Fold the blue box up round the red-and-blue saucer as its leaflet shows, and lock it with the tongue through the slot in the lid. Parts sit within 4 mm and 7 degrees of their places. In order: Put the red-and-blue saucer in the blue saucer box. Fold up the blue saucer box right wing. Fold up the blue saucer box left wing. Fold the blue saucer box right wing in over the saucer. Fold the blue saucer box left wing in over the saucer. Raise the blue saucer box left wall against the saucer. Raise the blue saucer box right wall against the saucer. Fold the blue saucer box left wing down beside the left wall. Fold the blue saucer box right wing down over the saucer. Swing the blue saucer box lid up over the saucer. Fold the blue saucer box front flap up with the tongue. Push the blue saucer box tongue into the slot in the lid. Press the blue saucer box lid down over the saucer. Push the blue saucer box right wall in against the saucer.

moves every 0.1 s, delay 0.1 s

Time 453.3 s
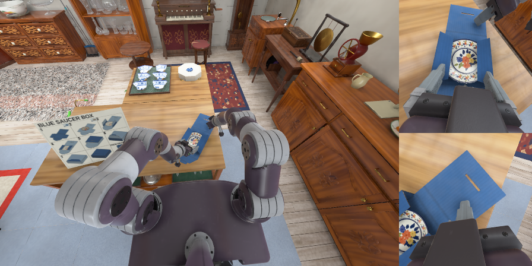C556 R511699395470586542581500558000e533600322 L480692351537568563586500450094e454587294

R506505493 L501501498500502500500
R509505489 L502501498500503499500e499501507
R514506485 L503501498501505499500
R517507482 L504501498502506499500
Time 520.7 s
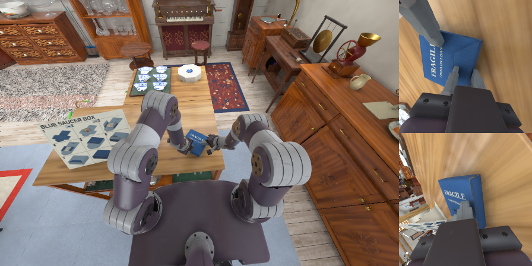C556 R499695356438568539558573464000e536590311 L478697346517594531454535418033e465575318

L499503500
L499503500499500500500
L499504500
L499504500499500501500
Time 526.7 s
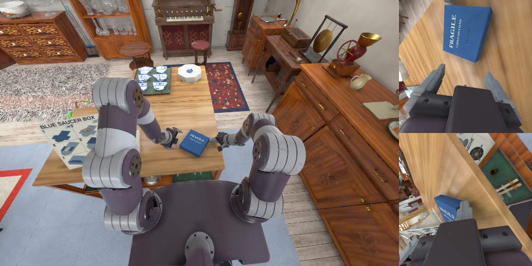C557 R515701364439570538559572463000e547597316 L461675350524588541457548423094e446557309

R496499504
R495499505
R495499506
R494499507
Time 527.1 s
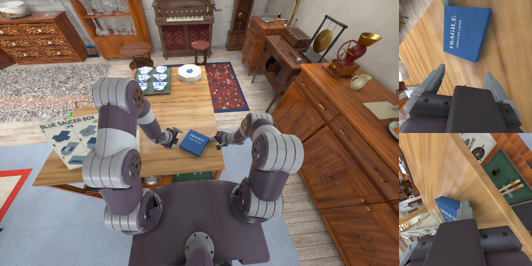C557 R513702366439570538559572463000e545598318 L461675350524588541457548423094e446557309

R493499508
R493499508
R493499508
R493499508
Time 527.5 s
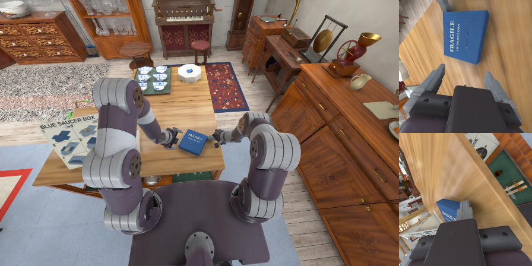C557 R510702370439570538559572463000e543599319 L461675350524588541457548423094e446557309

R493499507
R493499506
R493499506
R493499507
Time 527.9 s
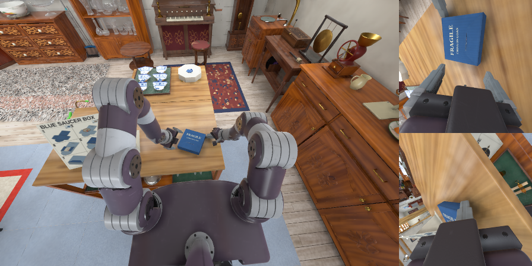C557 R507702373439570538559572463000e541599320 L461675350524588541457548423094e446557309

R493499508
R493499508
R493499507
R493498506
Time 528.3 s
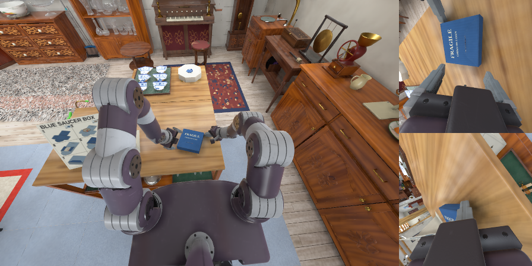C557 R504702377439570538559572463000e539601322 L461675349524588541457548423094e446557309

R492498506
R493498504
hold
hold
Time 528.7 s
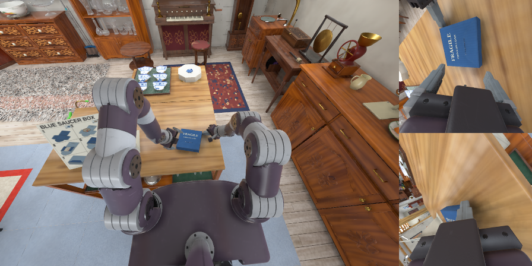C557 R501701379439570538559572463000e538601323 L461675349524588541457548423094e446557309

hold
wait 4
R505497496 L495496501
R510493492 L491493503
R515485485 L489492504
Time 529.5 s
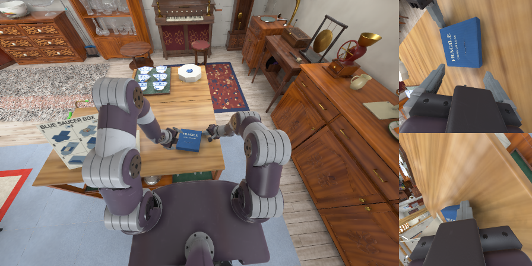C557 R503701378439570538559572463000e539599322 L459674350524588541457548423094e445556308

R517479479500500500524 L490492503
R518472474 L490492504
R519468470500499500540 L491493505
R518465467500499500532 L491493505
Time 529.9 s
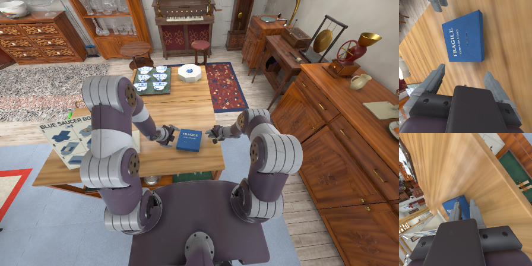C557 R510691370439569539559572463039e544588314 L455671352524588541457547423094e442554307

R515464466499499500540 L491492505
R513465465499499500538 L491492505
R511468467 L490492505
R508476473 L490493505
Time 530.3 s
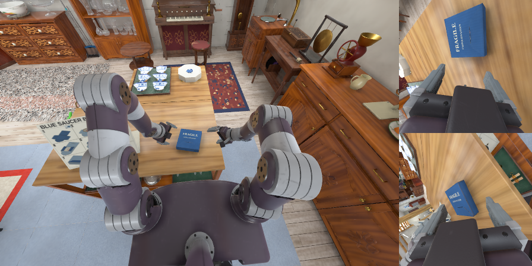C557 R517677356439570539559572463094e547573302 L451669355524588541457547423094e439552307

R506483480 L491494505
R503491489 L495496503
hold
hold
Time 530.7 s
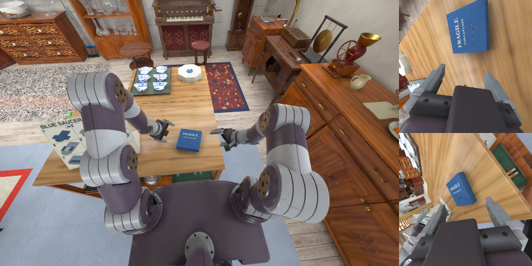C556 R519671349439570538559572463094e548568298 L449667357524588541457547423094e438552306

hold
hold
hold
L500498498
R500499499
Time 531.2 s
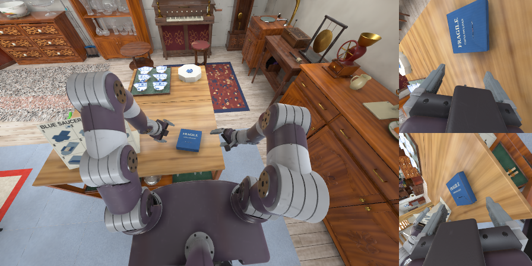C556 R519671349439570538559572463094e548568298 L449667357524588541457548423094e438552306

L500499499
hold
hold
hold
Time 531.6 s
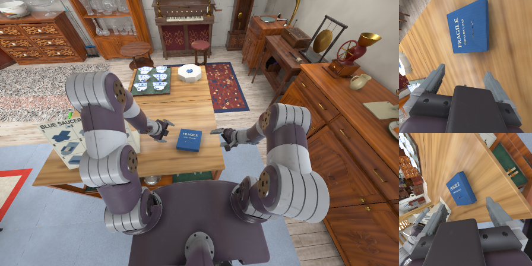C556 R519671349439570538559572463094e548568298 L449666356524588541457548423094e438552306

hold
hold
hold
hold
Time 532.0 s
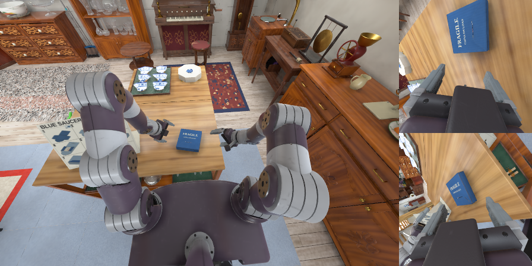C556 R519671349439570538559572463094e548568298 L449666356524588541457548423094e438552306

done
